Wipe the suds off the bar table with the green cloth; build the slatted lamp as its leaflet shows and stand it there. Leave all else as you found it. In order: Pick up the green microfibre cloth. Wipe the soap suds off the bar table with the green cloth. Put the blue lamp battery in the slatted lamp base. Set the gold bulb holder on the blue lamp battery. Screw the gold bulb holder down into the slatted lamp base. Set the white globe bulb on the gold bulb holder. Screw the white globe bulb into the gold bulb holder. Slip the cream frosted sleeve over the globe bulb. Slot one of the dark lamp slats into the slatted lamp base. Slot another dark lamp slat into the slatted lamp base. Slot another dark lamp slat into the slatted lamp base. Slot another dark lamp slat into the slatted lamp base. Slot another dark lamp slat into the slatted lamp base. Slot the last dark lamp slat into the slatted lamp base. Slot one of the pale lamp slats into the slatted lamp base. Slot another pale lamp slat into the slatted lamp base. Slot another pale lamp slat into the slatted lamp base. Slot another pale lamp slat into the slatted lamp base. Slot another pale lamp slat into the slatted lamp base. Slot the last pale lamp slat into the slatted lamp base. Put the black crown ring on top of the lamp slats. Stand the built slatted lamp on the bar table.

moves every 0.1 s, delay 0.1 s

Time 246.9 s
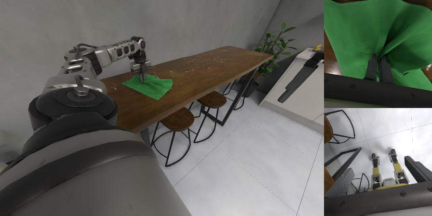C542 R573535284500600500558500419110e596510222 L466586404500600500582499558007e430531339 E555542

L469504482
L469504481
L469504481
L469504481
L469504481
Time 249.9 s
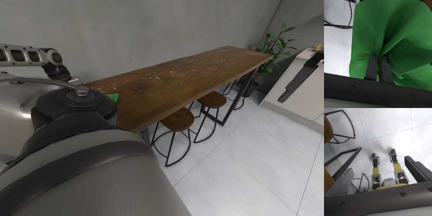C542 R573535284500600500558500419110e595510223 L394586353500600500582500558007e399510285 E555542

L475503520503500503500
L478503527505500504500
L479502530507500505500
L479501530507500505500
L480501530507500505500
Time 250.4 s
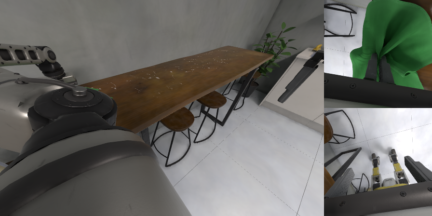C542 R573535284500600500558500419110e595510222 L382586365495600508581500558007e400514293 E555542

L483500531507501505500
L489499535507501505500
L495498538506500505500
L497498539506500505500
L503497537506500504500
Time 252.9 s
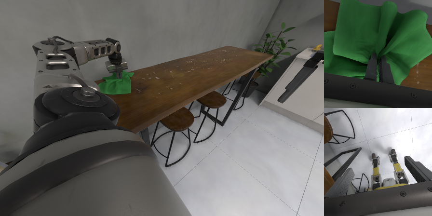C542 R573536284500600500558500419110e595510223 L425586414485596523582499558007e419523330 E555542

L458506472497500499500
L459506471
L460505472497501500500
L459505472497501500500
L459505472
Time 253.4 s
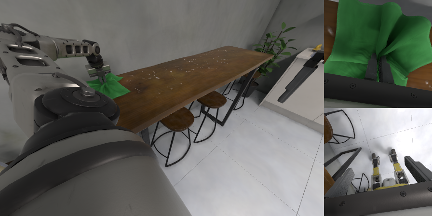C542 R573535284500600500558500419110e595510223 L407586401486597521582499557007e411517319 E555542

L459504472498500499500
L459504472
L460504472498500500500
L460504472497500500500
L465504476
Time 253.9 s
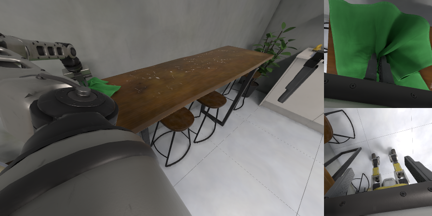C542 R573535284500600500558500419110e595510222 L385586385488598518582500557007e403515305 E555542

L480504486
hold
L498504498499500500500
hold
L498504497
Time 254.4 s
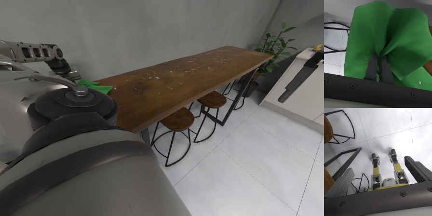C542 R573535284500600500558500419110e595510222 L378586380488598517582500557007e402515303 E555542

L504504485498500499500
L513506470496499498500
L525507482
L534507507
L540507524
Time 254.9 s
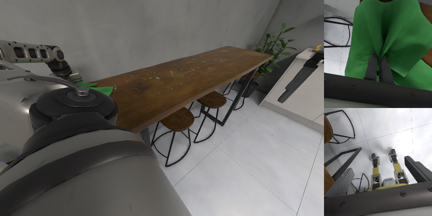C542 R573535284500600500558500419110e596510223 L387586376489598515581500558007e402512300 E555542

L542507528
L542506528499501499500
L542506528
L542505529
L541505529
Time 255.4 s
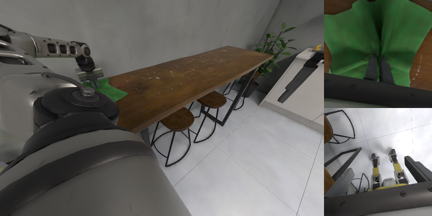C542 R573535284500600500558500419110e596510223 L406586389489599514581501558007e407512311 E555542

L541505529
L541505528
L541505528
L540505528
L540505528
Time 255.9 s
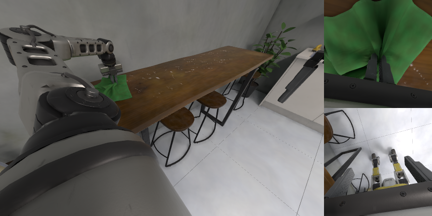C542 R573535284500600500558500419110e596510223 L428586404490599514581500558007e416519326 E555542

L540505527
L536505507497500497500
L529505482493500495500
L505506470494501496500
L478505470496501497500
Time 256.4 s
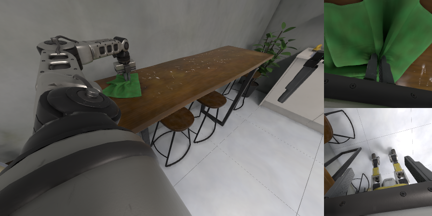C542 R573535284500600500558500419110e595510222 L444586405495600508582500558007e423524333 E555542

L462505471
L458504472497500499500
L458504471
L459504471498500499500
L459504471498500499500
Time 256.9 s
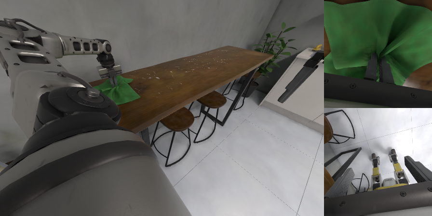C542 R573535284500600500558500419110e595510222 L425586390498600505582499558007e412514319 E555542

L458504471497500500500
L458504471497500500500
L459503472498500499500
L459504471498500499500
L459504471498500499500
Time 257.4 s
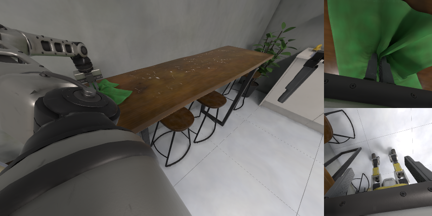C542 R573535284500600500558500419110e595510222 L406586377499600502582499558007e406510308 E555542

L458503471498500500500
L459504472498500500500
L472504480498500500500
L487504490
L496504497499500500500
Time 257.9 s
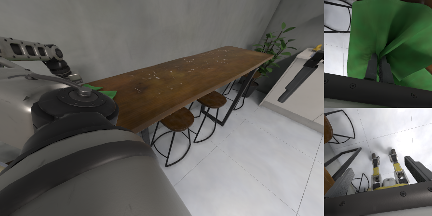C542 R573535284500600500558500419110e595510222 L389586365500600500582500558007e402510297 E555542

hold
hold
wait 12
B501500501
B508500505
B520500513
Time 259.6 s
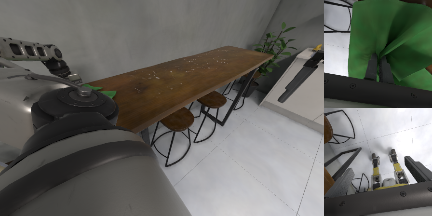C542 R573535284500600500558500419110e595510222 L389586365500600500581500558007e402510297 E555542

B533501521
L500504499 B545501529
B554502534
B560502538
B562502541
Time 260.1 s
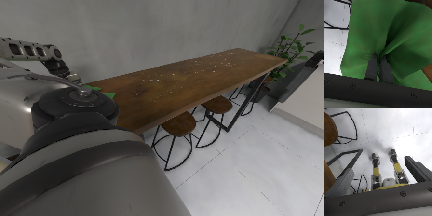C542 R573535284500600500558500419110e598510226 L388586364500600500581500558007e404510298 E555542

R499500502 L500504500 B562502541
B559502539
R499500501 B553502535
B544502529
B534501522
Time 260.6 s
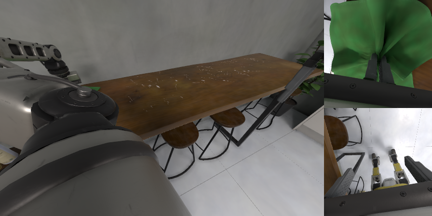C542 R572535284500600500558500419110e597510225 L388586364500600500581500558007e402510297 E555542

B521500514
R499499499 L501504500 B509500505
B508500497
B517500489
B531499482
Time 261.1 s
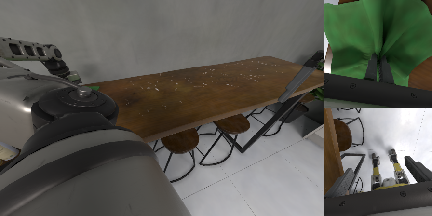C542 R573535284500600500558500419110e596510223 L388586364500600500582500558007e402510297 E555542

B544499475
B554499470
R501501501 L502504501 B560498466
B562498464
B562498464
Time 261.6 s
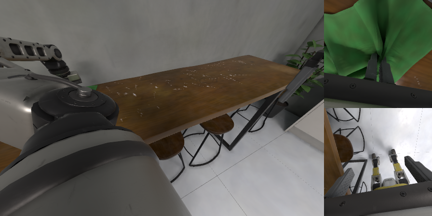C542 R573535284500600500558500419110e599510223 L388586364500600500581500558007e406510300 E555542

L501504500 B560498466
B554498469
B545499474
B535499480
B523500487
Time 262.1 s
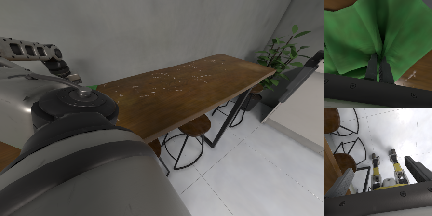C542 R573536284499600500558500419110e595510222 L388586364499600500581501558007e401510297 E555542

L498504498 B509500494
hold
R497499500
hold
hold
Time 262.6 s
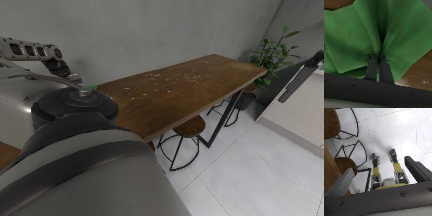C542 R573535284500600500558500419110e596510223 L389586365500600500581500558007e402510297 E555542

hold
hold
L500501501500500500500
L504501512502500501500
L511503526504501503500
